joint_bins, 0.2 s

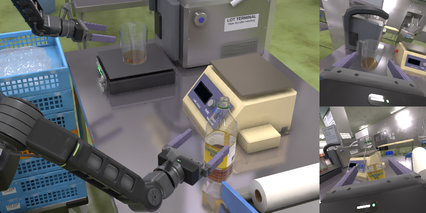R joints 55 45 21 87 82 59 34, 673 -373 173, 84 55 0, 55 -84 0, 110. L joints -59 39 -92 141 148 57 35, 562 343 216, 95 8 -31, 9 -100 0, 110. Torso joints 532. Camera 270 -1213 895, 26 80 -55, 95 -32 -1

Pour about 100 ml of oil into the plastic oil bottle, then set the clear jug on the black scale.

136 120 126 136 126 136 129 254 128 128 128 128 128 128 128 255 128
